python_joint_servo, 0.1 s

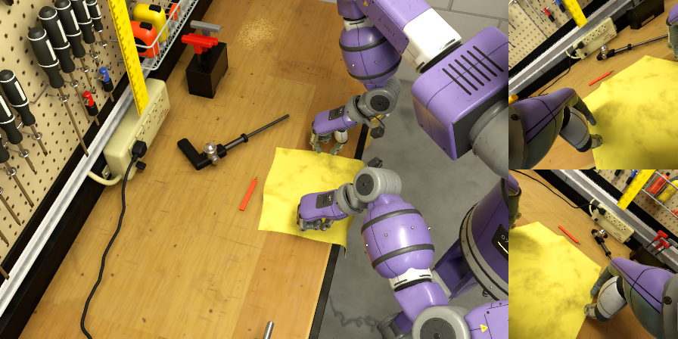R joints -11 116 -74 139 142 61 -13, 113 -450 26, 0 0 -100, 78 -62 0, 10, tips 15 29 124, 15 64 125, 6 43 75, -10 40 66. L joints 57 -16 -92 92 13 -85 64, 248 -282 25, 1 0 -100, -78 62 0, 10, tips 15 -29 124, 15 -64 125, 6 -44 74, -10 -41 66. Torso joints 518. Camera 644 217 1062, -27 -54 -80, -88 47 -2
right.servo_j([-0.193, 2.028, -1.286, 2.423, 2.483, 1.067, -0.222])
right.gripper.move(0.010)
right.move_thumb(0.015, 0.029, 0.124)
right.move_index(0.015, 0.064, 0.125)
right.move_middle(0.006, 0.043, 0.075)
right.move_ring(-0.010, 0.040, 0.066)
left.servo_j([0.998, -0.285, -1.612, 1.605, 0.219, -1.489, 1.122])
left.gripper.move(0.010)
left.move_thumb(0.015, -0.029, 0.124)
left.move_index(0.015, -0.064, 0.125)
left.move_middle(0.006, -0.044, 0.074)
left.move_ring(-0.010, -0.041, 0.066)
torso.move(0.518)

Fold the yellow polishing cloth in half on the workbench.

right.servo_j([-0.193, 2.029, -1.285, 2.424, 2.485, 1.067, -0.223])
right.gripper.move(0.009)
right.move_index(0.014, 0.065, 0.125)
left.servo_j([0.997, -0.267, -1.608, 1.606, 0.231, -1.466, 1.111])
left.gripper.move(0.014)
left.move_thumb(0.015, -0.027, 0.124)
left.move_index(0.014, -0.067, 0.125)
left.move_middle(0.006, -0.043, 0.075)
